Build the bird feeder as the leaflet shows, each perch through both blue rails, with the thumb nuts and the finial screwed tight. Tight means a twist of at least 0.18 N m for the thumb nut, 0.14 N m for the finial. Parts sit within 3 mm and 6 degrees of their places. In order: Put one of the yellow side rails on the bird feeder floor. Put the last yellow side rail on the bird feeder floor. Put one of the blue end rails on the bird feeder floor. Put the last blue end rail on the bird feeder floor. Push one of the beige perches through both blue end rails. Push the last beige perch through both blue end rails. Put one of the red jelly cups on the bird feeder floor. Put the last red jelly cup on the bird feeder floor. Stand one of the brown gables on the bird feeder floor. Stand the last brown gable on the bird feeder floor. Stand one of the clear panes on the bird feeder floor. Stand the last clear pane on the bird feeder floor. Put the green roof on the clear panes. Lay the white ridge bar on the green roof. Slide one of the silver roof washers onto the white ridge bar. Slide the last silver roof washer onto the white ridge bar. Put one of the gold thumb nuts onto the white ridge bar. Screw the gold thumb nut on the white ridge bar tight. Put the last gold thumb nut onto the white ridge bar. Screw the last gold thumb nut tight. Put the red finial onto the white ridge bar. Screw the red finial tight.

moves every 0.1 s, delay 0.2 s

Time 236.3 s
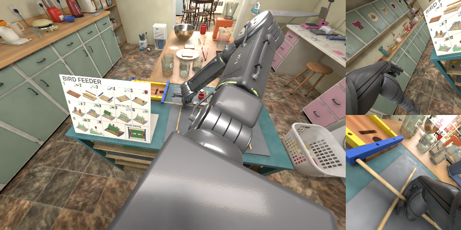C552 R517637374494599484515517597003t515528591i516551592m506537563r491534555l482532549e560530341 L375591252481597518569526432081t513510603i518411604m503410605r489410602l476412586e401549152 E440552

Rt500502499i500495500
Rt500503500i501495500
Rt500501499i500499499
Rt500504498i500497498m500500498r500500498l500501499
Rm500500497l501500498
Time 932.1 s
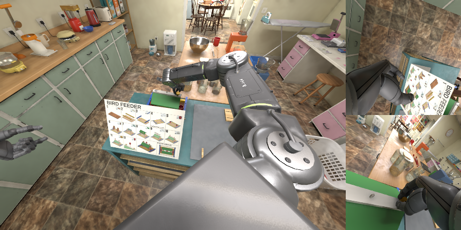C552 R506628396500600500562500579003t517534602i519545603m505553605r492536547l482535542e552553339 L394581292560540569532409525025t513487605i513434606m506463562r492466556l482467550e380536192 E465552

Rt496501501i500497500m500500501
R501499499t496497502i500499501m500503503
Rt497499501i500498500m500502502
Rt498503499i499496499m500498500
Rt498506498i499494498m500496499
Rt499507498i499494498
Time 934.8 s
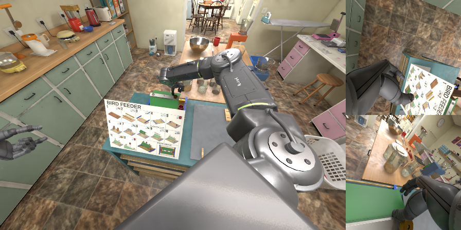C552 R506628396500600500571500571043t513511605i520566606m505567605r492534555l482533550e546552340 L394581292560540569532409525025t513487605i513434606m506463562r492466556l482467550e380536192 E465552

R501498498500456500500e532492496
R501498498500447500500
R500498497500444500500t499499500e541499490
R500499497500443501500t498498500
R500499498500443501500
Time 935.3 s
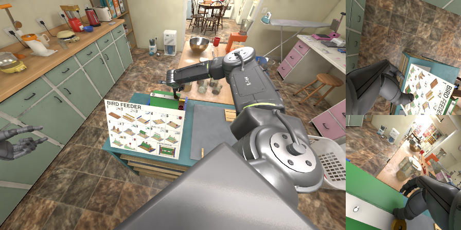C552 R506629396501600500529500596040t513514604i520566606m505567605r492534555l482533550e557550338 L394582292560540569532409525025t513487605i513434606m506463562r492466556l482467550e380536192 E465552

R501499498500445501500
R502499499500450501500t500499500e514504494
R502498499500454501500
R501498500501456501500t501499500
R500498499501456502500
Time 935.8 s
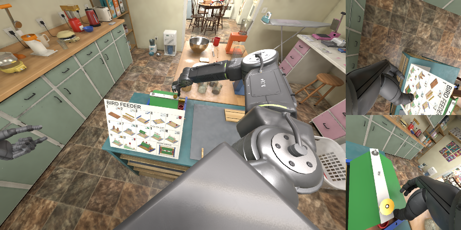C552 R505628395502600499448502585041t511513604i520566606m505567605r492534555l482533550e570550334 L394581292560540569532409525025t513487605i513434606m506463562r492466556l482467550e380536192 E465552

R500498499500453502500
R501498498500449502500t502499500
R500498498500450502500
R500499497500457502500
R500499497500470501500t500501500
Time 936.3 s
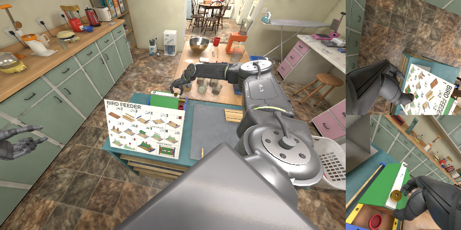C552 R506628396502600499405502531042t512512604i520567606m505567605r492534555l482533550e569558334 L394581292560540569532409525025t513487605i513434606m506463562r492466556l482467550e380536192 E465552

hold
hold
hold
hold
Rt500505500i500495500m500495500
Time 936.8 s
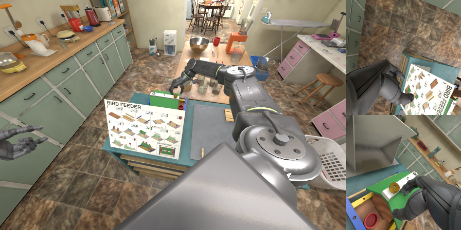C552 R506628395500600500400500490042t513512604i520567606m505567605r492534555l482533550e560563336 L394581292560540569532409525025t513487605i513434606m506463562r492466556l482467550e380536191 E465552

hold
Ri500494500m500495500
Rt500504500i500494500m500495500
Rt499504500i500494500m500495500
Ri500494500m500495500
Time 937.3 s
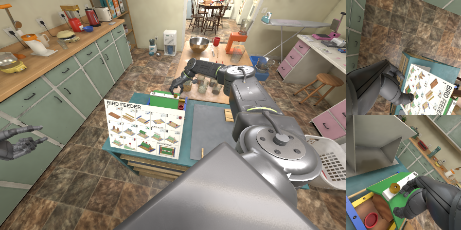C552 R506628395500600500400500490033t513516604i520562606m505562605r492534555l482533550e560563336 L394581292560540569532409525025t513487605i513434606m506463562r492466556l482467550e380536192 E465552

Rt500504500i500494500m500495500
Rt500504500i500494500m500495500
Rt500505500i500494500m500495500
Rt500505500i500494500m500495500
Rt500505500i501494500m500495500
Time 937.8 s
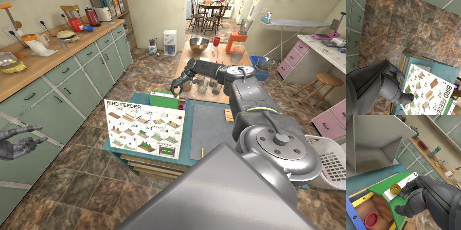C552 R506628395500600500400500490019t513522605i519552606m505555605r492534555l482533550e560563336 L394581292560540569532409525025t513487605i513434606m506463562r492466556l482467550e380536192 E465552

Rt500505500i501494500m500495500
Rt500505500i500494500m500495500
Rt500505500m500495500
Rt500505500m500495500
Rt500505500
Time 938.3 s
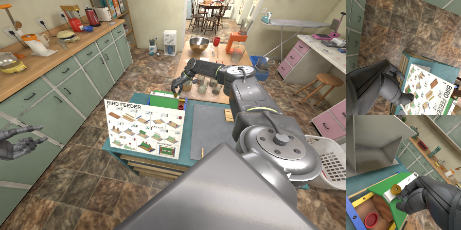C552 R506628395500600500400500490004t513529605i520544606m505547606r492534555l482533550e560563336 L394581292560540569532409525025t513487605i513434606m506463562r492466556l482467550e380536192 E465552

R500499499500503500500t500506500
R500499499500510500500t500506498i500499499m500497498
R500499499500519500500t501510497i499497499m500495498r500500498l500500499
R500499498501529500500t501511496m500495498l500500498
R500499498501536500500t502518492i498494497m499492496r500500497
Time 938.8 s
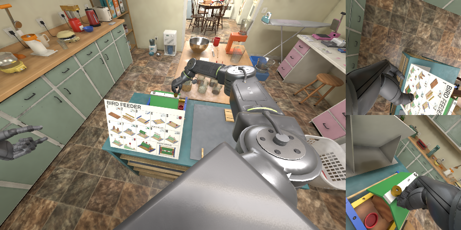C552 R506628395500600500400500494000t512534605i519540605m505542605r492534555l482533550e561563336 L394581292560540569532409525025t513487605i513434606m506463562r492466556l482467550e380536192 E465552

R500498498501539500500t502513495i499496498m499495497l500500498
R500498499500540501500t502514494i499494497m499494496r500500498l500500498e515481496
R499498499500540501500t503518492i498492496m500492495r500500498
R499499499500540501500r500500498l501501498
R499499499501539500500i497493497r500500498l501501498
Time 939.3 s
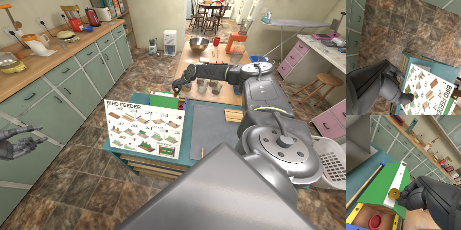C552 R506628396501600500411501545000t512536604i520540605m504540605r492534552l482533547e571557333 L394581292560540569532409525025t513487605i513434606m506463562r492466556l482467550e380536192 E465552

R500499499501539500500i496489496m500492496r500500498
R500499499501540500500r500500498l500500498
R500499500501541500500i497490496m500493496r499501498
R500499501501541500500t501509497i500495498m499497498l499501499
R500499501501541499500t501507497i500496498m498498498r499501500e478502508
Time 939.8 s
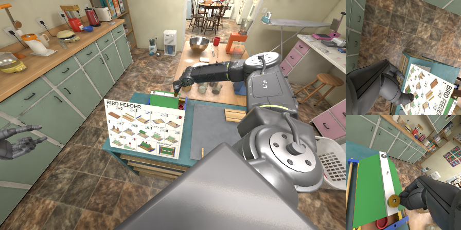C552 R506628396500600499452501588000t512538604i518541605m506540604r492534549l483534544e571551334 L394581292560540569532409525025t513487605i513434606m506463562r492466556l482467550e380536192 E465552

R501499500501540499500t501508497m498498499r500500501l500500501
R500499500501540499500t501511496i499495498m499496498
R501500499501540499500t502516493i498493497m500493496
R501499499500541499500t502515493i498494497m500494496r500501499e465504509
R501500498500541499500t502511495i498496498m499495497l500500499e463500508
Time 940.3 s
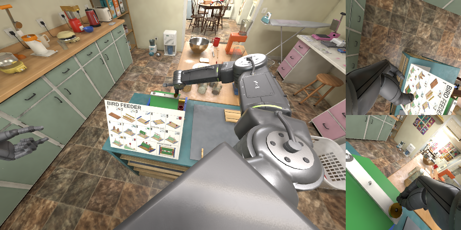C552 R506629396499600500511501599000t512537604i519540605m505540605r491535549l482534544e564554336 L394582292560540569532409525025t513487605i513434606m506463562r492466556l482467550e380536192 E465552

R500500498500537499500t501510496i499496498m498497498r500501500l501500500e462495507
R500500499500530499500t502513494i499494497m499495497e466494505
R501498499500521499500t502515494i498493497m499494497r500500499
Rt502516493r500500499l500500499
Rt502513494i498495497m499495497
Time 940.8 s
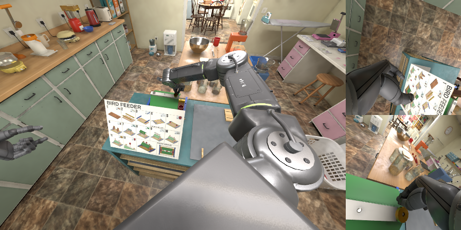C552 R506629396499600500563500577000t512537604i520540605m505540604r492536549l482534544e550553339 L394581292560540569532409525025t513487605i513434606m506463562r492466556l482467550e380536192 E465552

R501499499500501499500t502513494m500495497
R501500499i498494497m500494497
Rt502514494
Rm500494496
Ri498494497l500501500
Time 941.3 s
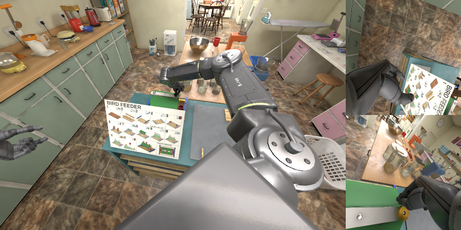C552 R506628396500600500571500571000t512539603i519539604m504539604r492536548l482534543e547552340 L394581292560540569532409525025t513487605i513434606m506463562r492466556l482467550e380536192 E465552

Rt503513494i499494497
Rt503512495m500495497
Ri499495498
Rt502511495
Rt502510496i498496499
Rt502512495i498495498m500494497
Ri498494497
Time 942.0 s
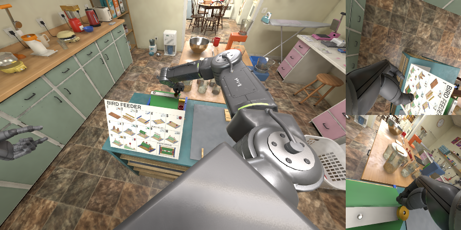C552 R506629396500600500571500571000t512539603i519539604m504540604r492536548l482535543e547552340 L394582292560540569532409525025t513487605i513434606m506463562r492466556l482467550e380536192 E465552

hold
hold
Rt503514493i498492496m501493496
hold
Ri497493497r500500499
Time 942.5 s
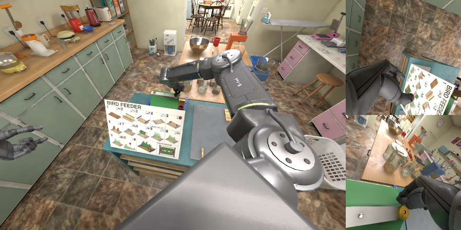C552 R506629396500600500571500571000t512540603i520540605m504540604r492536548l482535543e547553340 L394582292560540569532409525025t513487605i513434606m506463562r492466556l482467550e380536192 E465552

Rt501510495i496495498m498494496
R501499500t500509496i496496498m498495497r499500500
R501500502t501510495i497493497m499494497r500500501
R501500503t502513493i497491496m500493496r500501500
R501500503
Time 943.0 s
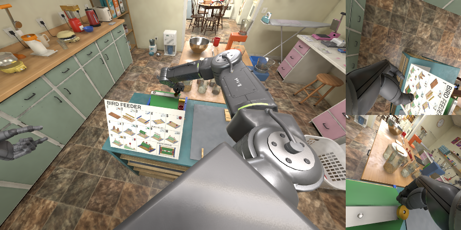C552 R506629397500600500571500571000t512541603i520541605m504540604r491536547l482535543e547553340 L394582292560540569532409525025t513487605i513434606m506463562r492466556l482467550e380536192 E465552

R501499503r500500499
R501499503t502513494
R501499504l500500499
R502499504
R502499503
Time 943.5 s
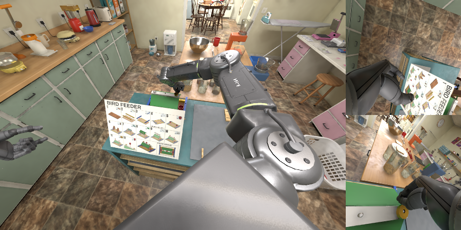C552 R507629398500600500571500571000t513541602i519541605m505540604r492536547l482535543e546553340 L394582292560540569532409525025t513487605i513434606m506463562r492466556l482467550e380536192 E465552

R502499503
R502499503
R502499503
R501499503
R501499503t502511495i498492497m499494497
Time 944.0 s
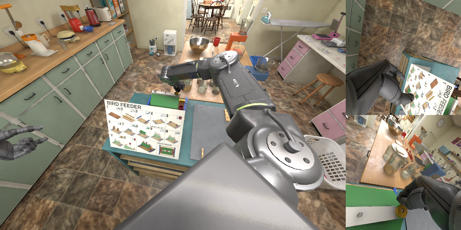C552 R507629401500600500571500571000t513541603i519541605m505540604r492536547l481535542e545554340 L394582292560540569532409525025t513487605i513434606m506463562r492466556l482467550e380536192 E465552

R501499504t501508497i499494498m500496498
R502499504t502510496i498493497m500495497
R502499504t502509496
R502499504t501508496i498495497m500496497r500500501l501500501
R501498503t502510495i498493497m499494497
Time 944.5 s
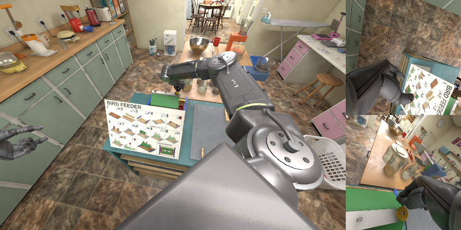C552 R507629403500600500571500571000t513540603i520541605m505540604r492536547l481535542e544554340 L394582292560540569532409525025t513487605i513434606m506463562r492466556l482467550e380536192 E465552

R501498503t502513494i498491496m499493496e494499500
R501498503t502513494i497491496
R501498503r500500499
Rl500500499
R501499500
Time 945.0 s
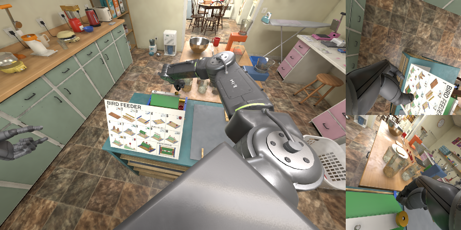C552 R508628405500600500571500571000t513541602i520540605m505540604r492536548l482535543e543554340 L394582292560540569532409525025t513487605i513434606m506463562r492466556l482467550e380536192 E465552

hold
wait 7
R501495499500496500500t502511495i498493497m499494497l500500501
R501489498500492500500t501501498i500501499m500502499r500499502l501499503
R501485498500488500500t500488502i501506500m500512501r500498505l501498506
R501484497500487500500t500492502i500504500m501506501l500499504
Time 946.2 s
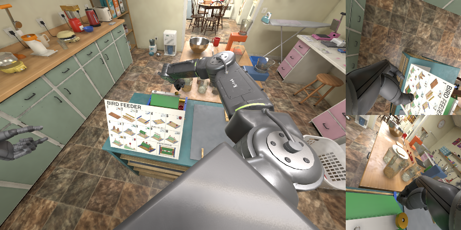C552 R508628405500600500569500572000t513541602i519541605m505540604r492536547l482535543e543554340 L394582292560540569532409525025t513487605i513434606m506463562r492466556l482467550e380536192 E465552

R500488495500484500500t500487503i500507501m500509502l500499502
R500494493500482500500t500486502i500511501m500510501r500500502l500500501
R499498492500481501500t500483500i500515500m500515500l500500501
R499500491499480501500t500482500i500518500m500518500r500500502e516495497
R499500491499480500500t500486500i500514500r500500502l500500501
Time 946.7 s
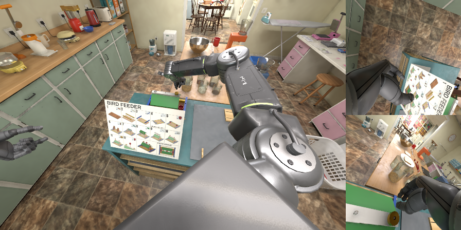C552 R507623404501600500550499586014t513526605i520552606m505553605r492534552l482533548e551550339 L394582292560540569532409525025t513487605i513434606m506463562r492466556l482467550e380536192 E465552

R499500492500480500500r500500503l500499502
R499500492500480500500r500500502
R499500492500480501500
R500500492500480501500
R499500492500480501500
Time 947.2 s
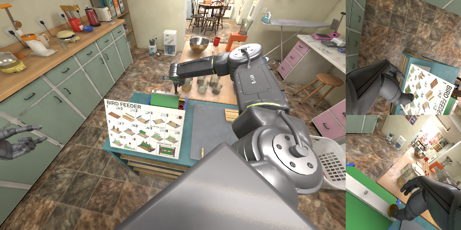C552 R507622400501600500521500598046t513510605i520568606m505568605r492534556l482533550e559547338 L394581292560540569532409525025t513487605i513434606m506463562r492466556l482467550e380536192 E465552

R499499492500480500500
R498499492500481500500e509497497
R498499493500484500500
R499499494500488500500
R500499495
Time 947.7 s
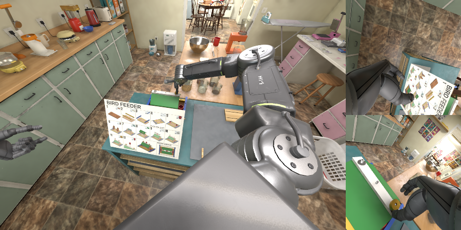C552 R506623397501600500491500600046t513510605i520568606m505568605r492534556l482532550e566548336 L394581292560540569532409525025t513487605i513434606m506463562r492466556l482467550e380536192 E465552

hold
hold
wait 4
R501500499t500503500i500499500m500499500
R501502499t500511499i499495499m500495499r500500499l500501499
R500504499t500504500i500498500m500498500r499500500l501500500
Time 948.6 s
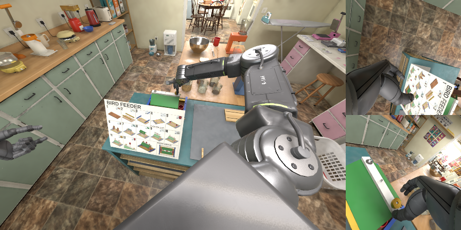C552 R505623396501600500483500599046t513510605i520568606m505568605r492534556l482532550e568547335 L394581292560540569532409525025t513487605i513434606m506463562r492466556l482467550e380536192 E465552

R499505498t500499500r499500500
R499506498r500500501
R500506499t500497500m500501500
R500506500500499500500
R500506500
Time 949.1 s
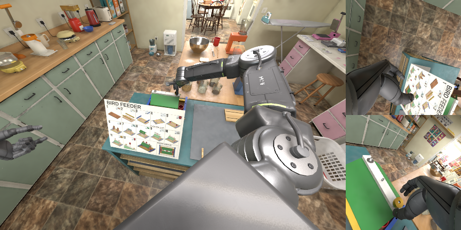C552 R505625396501600500483500599041t513513605i520566606m505566605r491534556l482533550e567548335 L394581292560540569532409525025t513487605i513434606m506463562r492466556l482467550e380536192 E465552

R500505499
R500504498
hold
hold
hold
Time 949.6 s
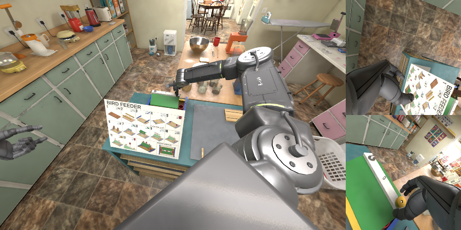C552 R505627396501600500482500598042t513512605i520566606m505567605r492534556l483533550e566549336 L394581292560540569532409525025t513487605i513434606m506463562r492466556l482467550e380536192 E465552

Rt500503500i500497500m500497500
Rt500505500i500495500m500495500
Rt500505500i500494500m500495500
Rt500505500i500494500m500495500
Rt500505500i500494500m500495500
Ri500494500m500495500
Rt500505500i500493500m500495500
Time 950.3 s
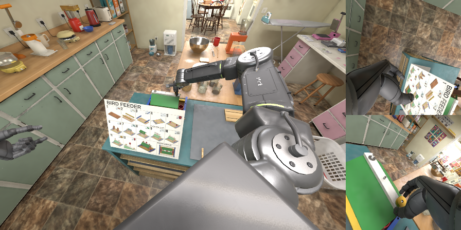C552 R505628396501600500482500598031t513517605i520560606m505561605r492534556l483533550e566549336 L394581292560540569532409525025t513487605i513434606m506463562r492466556l482467550e380536192 E465552

Rt500505500i500493500m500495500
Rt500503500i500493500m500495500
Rt500507499i499496499m500497499r500500499
Rt502520493i498491496m500491496r500500498l500500498
Rt503532486i497486493m499486493r500500497
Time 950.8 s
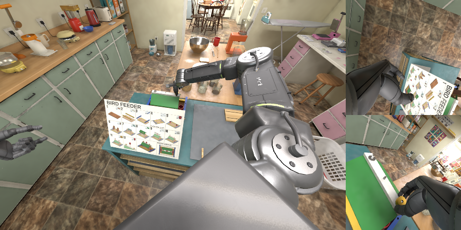C552 R505627396501600500482500598020t513521605i520552606m505556606r492534556l483533550e566549336 L394581292560540569532409525025t513487605i513434606m506463562r492466556l482467550e380536192 E465552

Rt503532486i497485494m499485493
Rt501522491i498491496m500488494r500500498l501500498
Rt499518493i500496499m500484493r500500498
Rt500509497i500496499m500494498r500500498l501500498
Rt500509496i499493497m500495498r500500498l500500498
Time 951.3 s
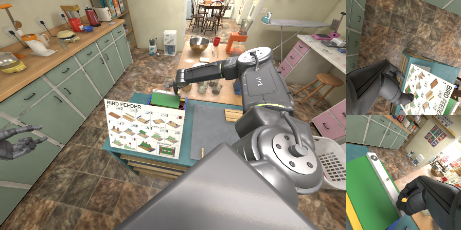C552 R505627396501600500482500598000t515536600i518544603m504550603r492534553l482533548e566549336 L394581292560540569532409525025t513487605i513434606m506463562r492466556l482467550e380536192 E465552

Rt501510495i498491496m500495498r500500498l500500498
Rt501513492i498489495m500493496r500500498l500500498
Rt502515491i498488495m500492496r500500498
Rr500501498l500501499
Rt503516491i498485494m499490496l500501499
hold
Rt503517491i499484493m500490495r500501499l500501499
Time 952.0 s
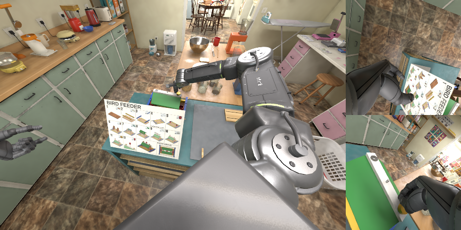C552 R505628396501600500482500598000t513542598i518545604m505546602r492533549l483533544e566549335 L394581292560540569532409525025t513487605i513434606m506463562r492466556l482467550e380536191 E465552

R501499498m501490495
R500499498t504518490i499483492
R499498499t503519489m498490495r499501499l500501500
R498499499t499491505i502501501m499505503r500499508l500498507
R498499500t499494505i500498501l500498507
